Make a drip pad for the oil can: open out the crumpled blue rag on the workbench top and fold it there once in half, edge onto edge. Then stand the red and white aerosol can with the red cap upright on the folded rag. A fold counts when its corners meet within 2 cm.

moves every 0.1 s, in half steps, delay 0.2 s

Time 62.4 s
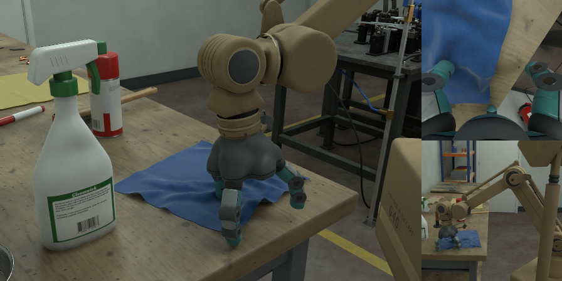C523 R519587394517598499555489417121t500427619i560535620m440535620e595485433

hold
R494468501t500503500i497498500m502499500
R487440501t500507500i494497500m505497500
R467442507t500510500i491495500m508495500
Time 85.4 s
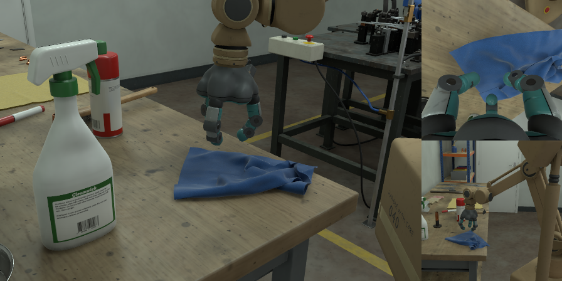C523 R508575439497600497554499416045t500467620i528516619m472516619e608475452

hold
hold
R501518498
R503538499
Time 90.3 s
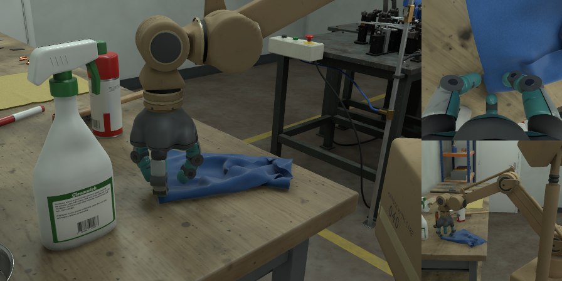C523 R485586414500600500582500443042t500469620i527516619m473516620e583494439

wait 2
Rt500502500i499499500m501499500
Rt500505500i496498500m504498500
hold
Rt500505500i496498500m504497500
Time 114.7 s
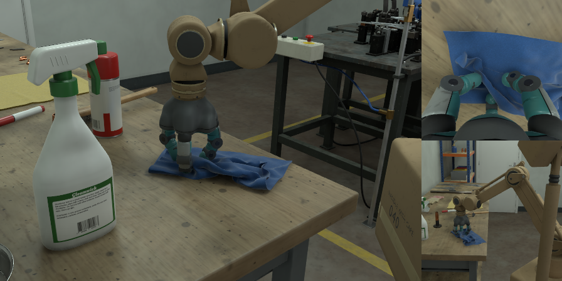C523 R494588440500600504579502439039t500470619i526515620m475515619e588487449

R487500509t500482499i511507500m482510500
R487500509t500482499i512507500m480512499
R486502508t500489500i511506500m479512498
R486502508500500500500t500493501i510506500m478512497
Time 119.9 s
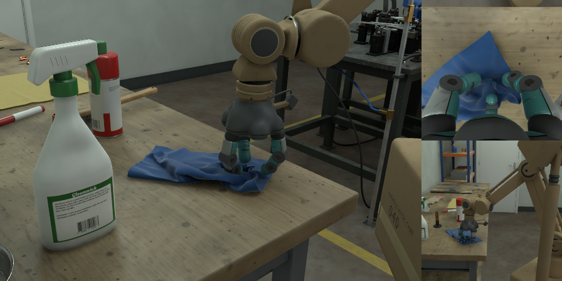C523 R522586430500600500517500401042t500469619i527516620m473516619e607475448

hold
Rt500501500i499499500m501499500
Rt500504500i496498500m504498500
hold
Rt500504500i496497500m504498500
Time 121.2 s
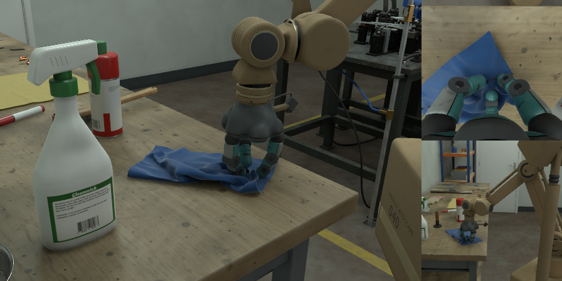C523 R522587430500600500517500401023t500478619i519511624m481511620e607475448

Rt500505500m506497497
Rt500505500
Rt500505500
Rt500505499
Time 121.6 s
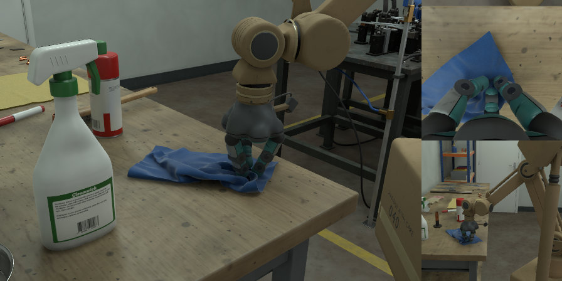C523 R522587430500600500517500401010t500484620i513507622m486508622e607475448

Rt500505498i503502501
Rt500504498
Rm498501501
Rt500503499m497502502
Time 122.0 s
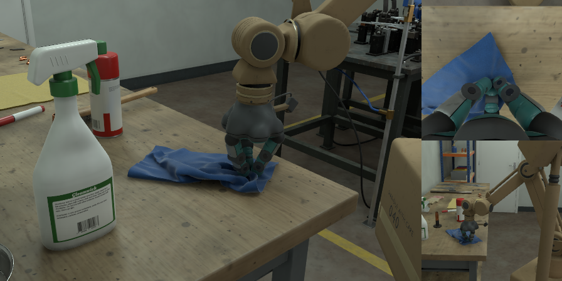C523 R522587430500600500517500401005t500489619i512507621m488507621e607475448

hold
hold
Rt500502499
hold
Rt500502498
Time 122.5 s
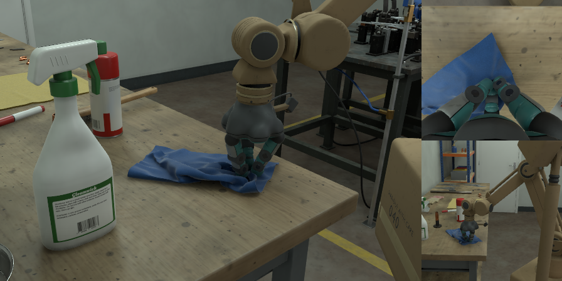C523 R522587430500600500517500401006t500492618i512507621m485509623e607475448

Rt500503498
Rt500501499
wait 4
Rt500498501i498499499m503498498
Rt500503498i490494494m511494494
Rt500508494i484491488m517490488
Rt500511492i483490486m518490486
Rt500512492m518490486
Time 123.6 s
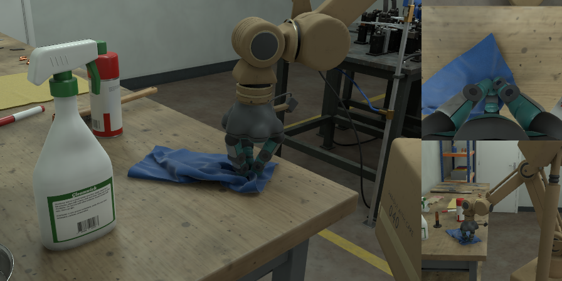C523 R522587430500600500517500401003t500492618i511506621m487508622e607475448

Ri485491487
hold
hold
Rt500513490i483490485m519489485
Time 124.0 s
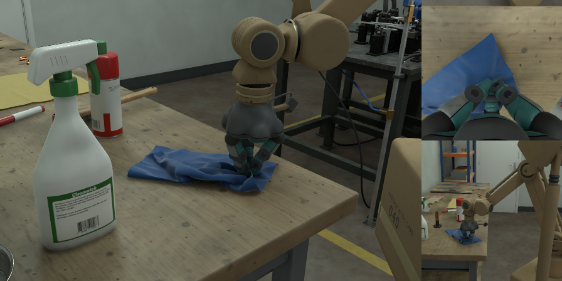C523 R522587430500600500517500401000t500493618i508505619m489507621e607475448

hold
hold
hold
hold
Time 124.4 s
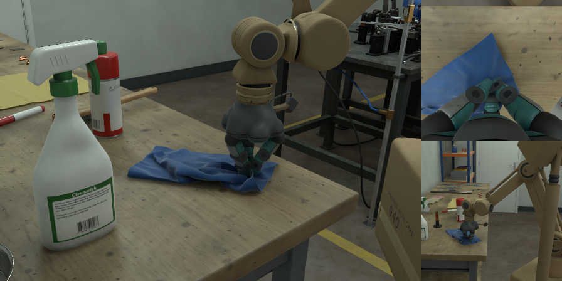C523 R522587430500600500517500401000t500493618i508505619m490506620e607475448

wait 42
R509488508492500509500
R519476515484500521500
R526476519481500526500
R525488521481500526500
R524498522481500526500
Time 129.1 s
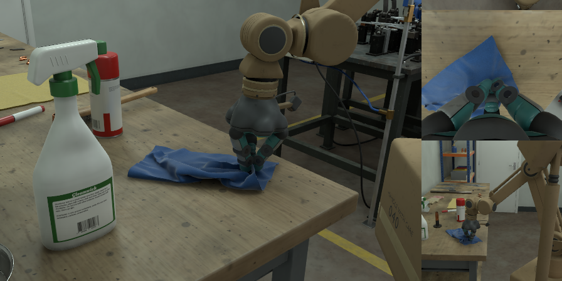C523 R523584432492600495517496402000t500493618i508505619m490506620e613473450

R527504524480500528500
R529508525482500529500
R525508523484500525500
R516504512490500515500
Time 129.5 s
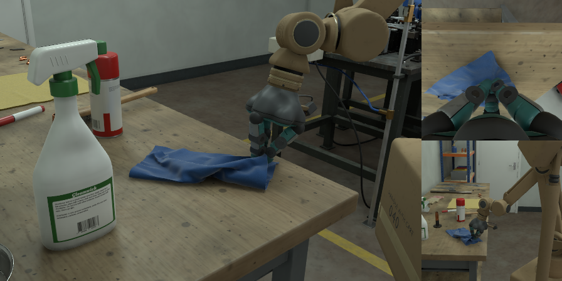C523 R529584437472594480519485403000t500493618i508505619m490506620e624469454

R507500504
hold
hold
hold
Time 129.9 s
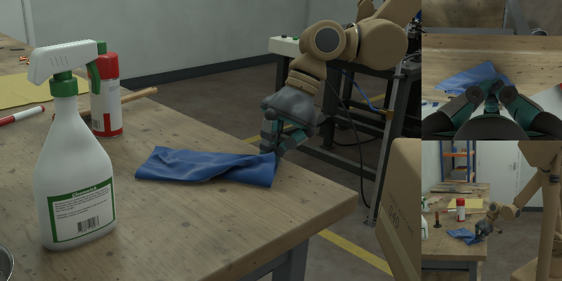C523 R533585440461588473521480404000t500493618i508505619m490506620e627468456

hold
hold
hold
hold
hold
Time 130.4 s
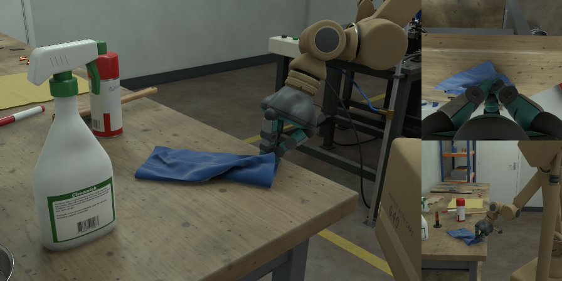C523 R532585440461588473521481404000t500493618i508505619m489506620e627468456

hold
hold
hold
hold
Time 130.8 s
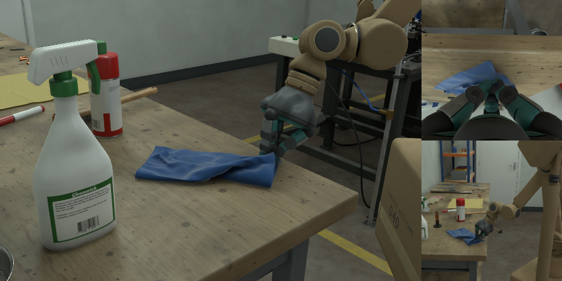C523 R532585440461588473521481404000t500493618i508505619m489506620e627468456

hold
hold
hold
hold
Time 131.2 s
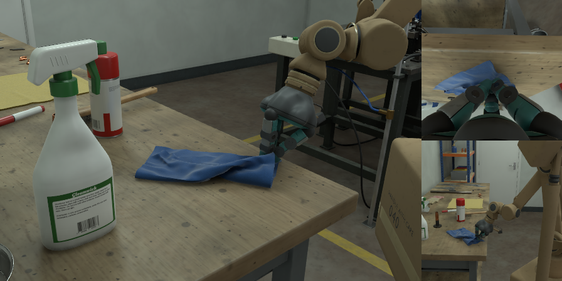C523 R532585440461588473521481404000t500493618i508505619m490506620e627468456

hold
hold
hold
hold
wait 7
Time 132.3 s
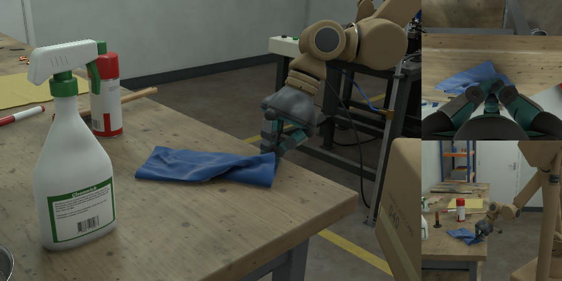C523 R532585440461588473521481404000t500493618i508505619m491505620e627468456

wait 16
Rt500513490
hold
hold
hold
hold
hold
hold
hold
hold
hold
hold
hold
R502500504493500507500
R504502505485500516500
R506502506483500520500
R506502506483500520500
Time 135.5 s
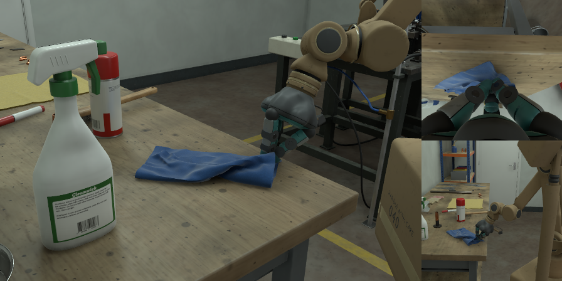C523 R533585440458586470522478405000t500493618i508505619m491505620e627468456

R506502506483500520500
R506502506485500519500
R503500502491500511500
R502500501
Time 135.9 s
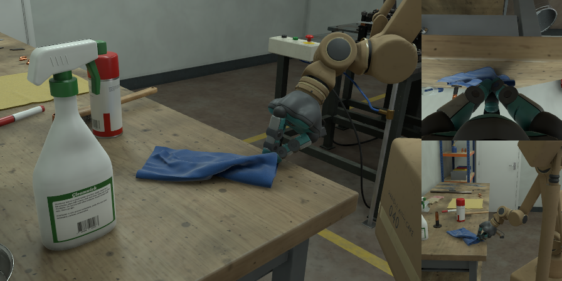C523 R534585441446574460526469408000t500493618i508505619m491505620e624469458

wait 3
Rt500511492i485491487m514492488
Rt500500498i496498495m503498496
Rt500485501i510506500m490506501
Rt500482501i513508501m489506499
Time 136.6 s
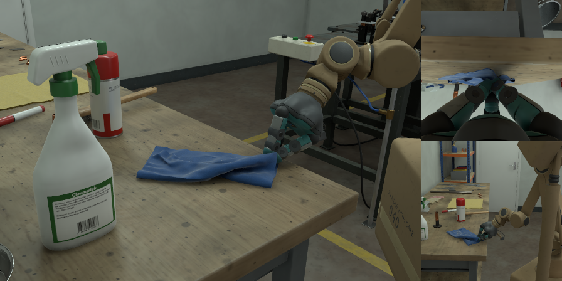C523 R534585441443571458527468409000t500493618i509505619m491505620e622469458

Rt500482502i519511501m482510500
Ri512507500m488507500
Ri506503500m493504501
hold
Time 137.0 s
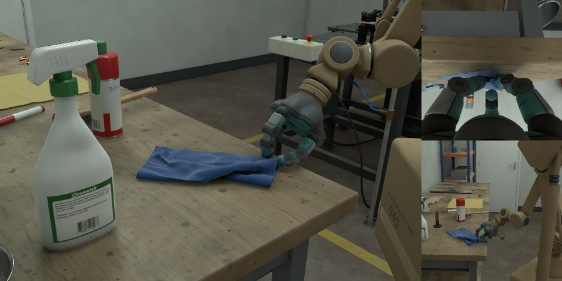C523 R534585441443571458527468409027t500476619i521512620m480511619e622469458

hold
hold
R514480509t500497500i502501500m498501500
R524460518
R527454522501500498500
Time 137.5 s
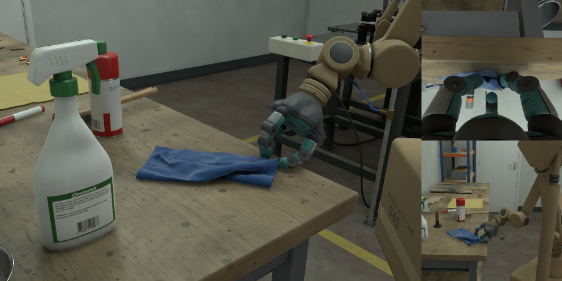C523 R534585442444571458527468409035t500473620i524514619m476514620e622469458

R516460520506500494500
R503466518512500484500
R494470517518500476500
R488474516520500472500
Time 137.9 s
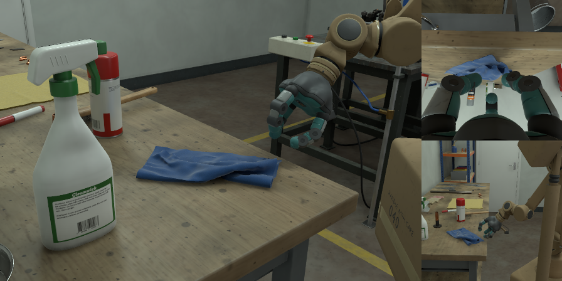C523 R539576446447575460526470408039t500470620i526515619m474515620e639467457

R486474515522500473500
R486474515522500473500
R487476513519500474500
R490486508512500484500
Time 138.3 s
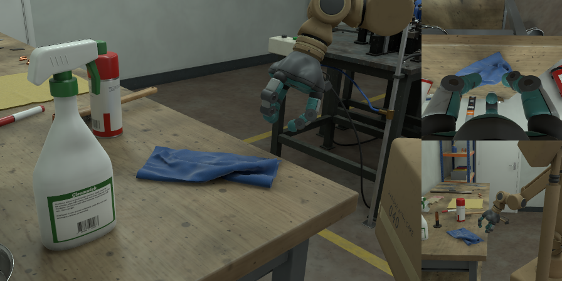C523 R536570450464589473521479404039t500470620i526515619m474515620e644466456

hold
hold
hold
R495506490504488498500t500498500i502501500m498501500
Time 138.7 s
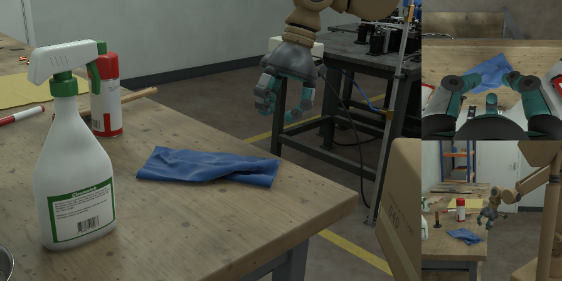C523 R535567451473594480519485403039t500470620i526515619m474515620e642466456

R491512477510474495500t500495500i505503500m495503500
R487514473511470493500t500493500i506503500m494503500
R488514474511470493500
R487514475511470493500
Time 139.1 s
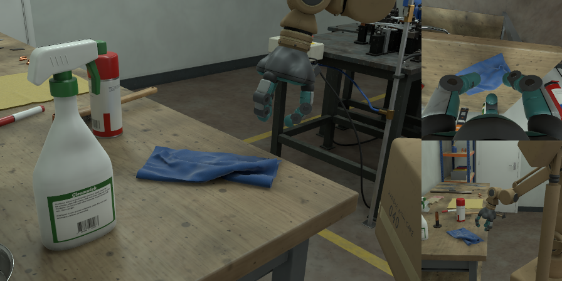C523 R533569448478596481531489406044t500467620i528516619m472516620e639467456

R487514475513470491500
R488512474514470492500
R488512474513470494500
R488514474511470493500
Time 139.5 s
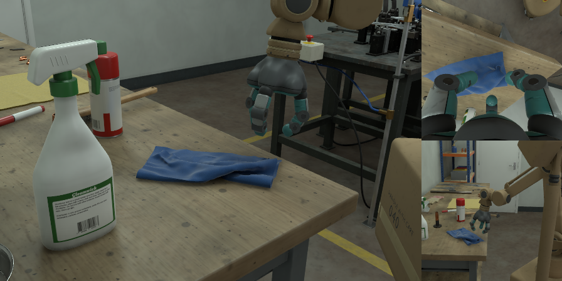C523 R531572442487598486551495414053t500463620i532518619m468518620e630468455

R486514474511470493500
R488514474511470493500
R488514474511470493500
R488514474511470493500
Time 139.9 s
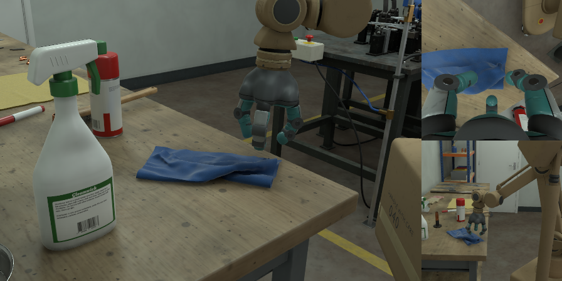C523 R528576437494600494570499428053t500463620i532518619m468518620e622469453

R489514476511472493500
R494508487507484497500
hold
R500498500500500500500
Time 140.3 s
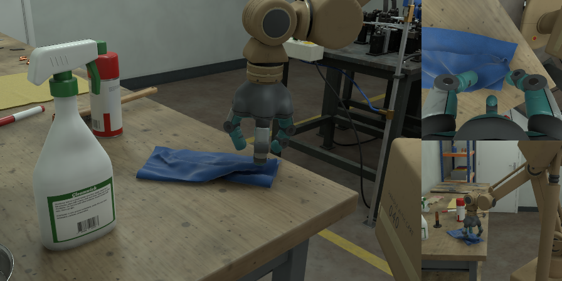C523 R525579431500600502583501445053t500463620i532518619m468518620e615472450

hold
R500504500
R502524501
R500546500
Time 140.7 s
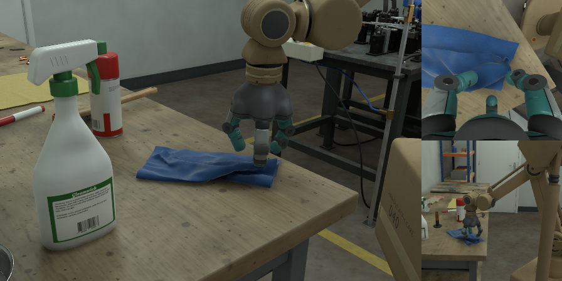C523 R525579431500600502583501445053t500463620i532518619m468518620e614472449

R500546500
R500532500
R502516501
hold
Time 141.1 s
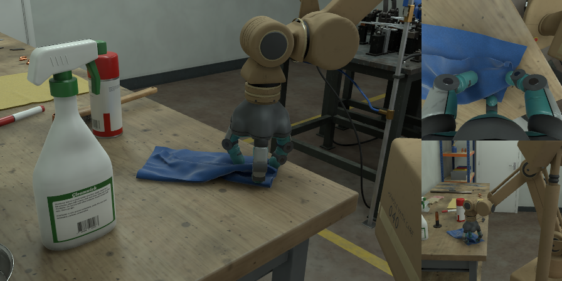C523 R525587431500600502583501445053t500463620i532518619m468518620e609474448

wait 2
R500504504t500496500i505503500m496503500
R499502509t500491500i509505500m491505500
R500502512t500486500i513508500m487507500
R500502512503500499500t500483499i516509500m484509500
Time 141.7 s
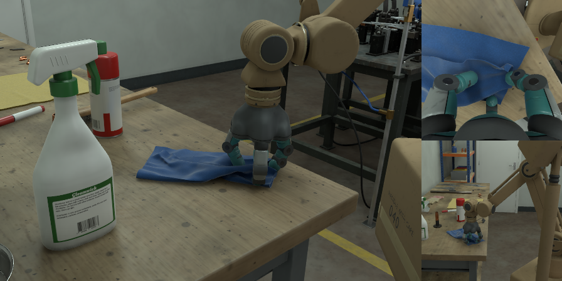C523 R525588431500600501583501445054t500462619i532518619m468519619e608475448

R498502511t500481498i519511499m482511499
R499502509t500483499i520512498m479512499
R499502509t500491500i517510497m478513497
R499502509t500494501i507504500m478513496
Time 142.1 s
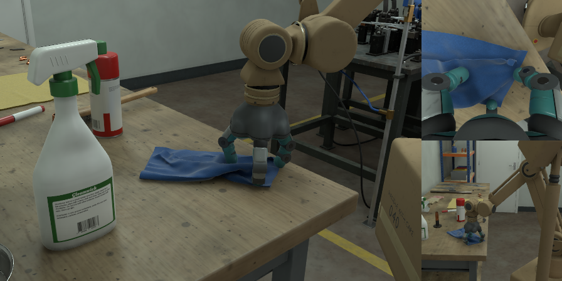C523 R525588434500600502584501445084t500445619i546526619m457525618e608475449

R499500509t500497501m482510495
R501498510i498499502m489506497
R501498510503500499500m504498502
R499500509m511494504
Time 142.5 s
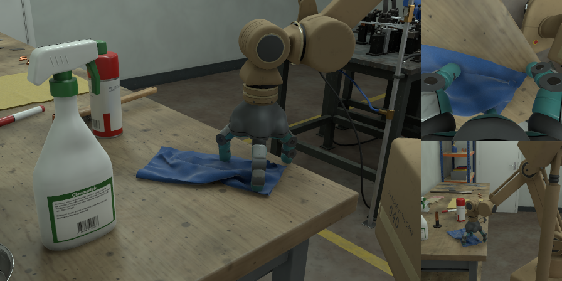C523 R525588436500600502583501445120t500434619i560534618m433539616e608475449

R498500506m512493504
Rm508495503
Rm507496502
R500500500m507496502
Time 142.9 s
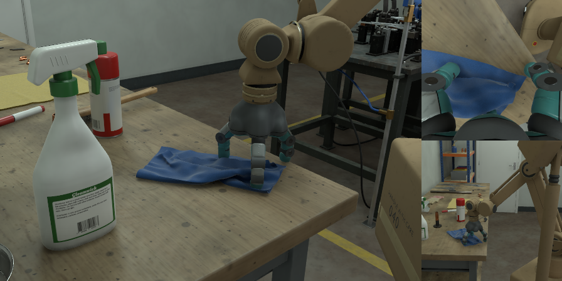C523 R525588437501600503584501445117t500433619i558533619m436537617e608475450

R500500500502500501500m507496502
R499484502t500504500i497498500
R495456504t500508500i494496500m507496501
R480442509500500500500t500510500i491495500m508495500
R457448515497500501500t500511500i490494500m509495500
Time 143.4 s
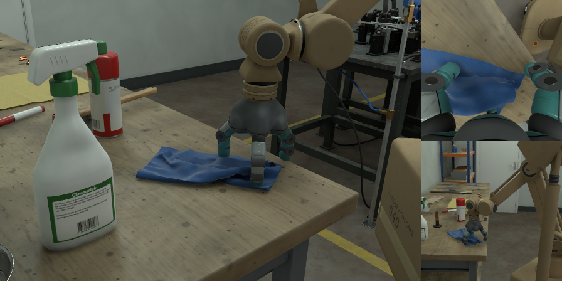C523 R525587438500600503584502445111t500434619i557533619m443533620e609474450

R438460520496500500500t500511500i489494500m510494500
R430466524496500500500t500511500i489494500m510494500
R446474522t500502500i498499500m502499500
R474488512499500502500t500506499i492496499m508496499
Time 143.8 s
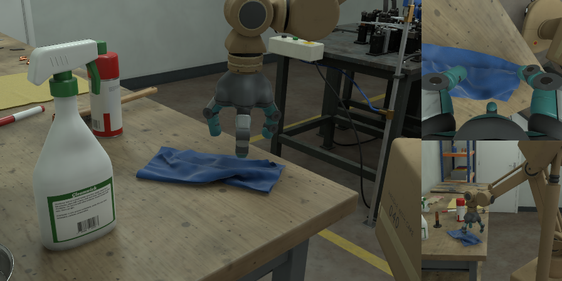C523 R516576441501600501584500445088t500446619i547527619m452528620e610474452

Rt500502500i498499500m502499500
Rt500502500i499499500m502499500
Rt500505500i493496499m507496499
R487502501500506500500t500502500i498499500m503498500
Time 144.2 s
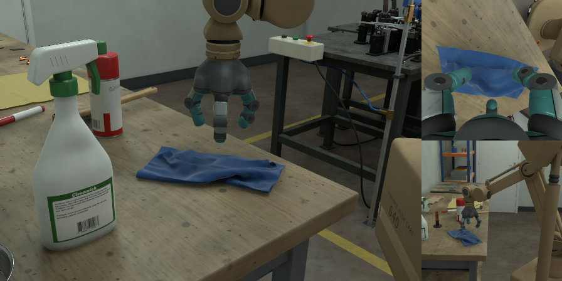C523 R509572444500600500584500445073t500453619i540523619m459524619e606475452

R465508504500520500500t500505500i495497500m505497500
R447512505500528500500t500507500i494497500m506497500
R444514507500530500500t500510500i491495500m508495500
R445514508499530502500t500507500i495497500m506497500
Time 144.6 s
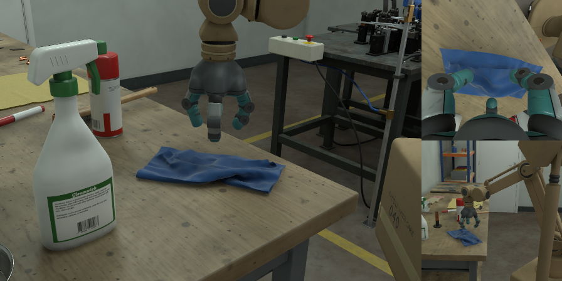C523 R505573444500600500580500439066t500456619i537522619m462522619e603477452

R444514507499530502500t500504499i494497498m506496498
R444512507500532500500t500501500i500500501m501500500
R445512505500532500500t500503500i498499500m503499500
R457510504502522501500t500501500i499499500m502499500
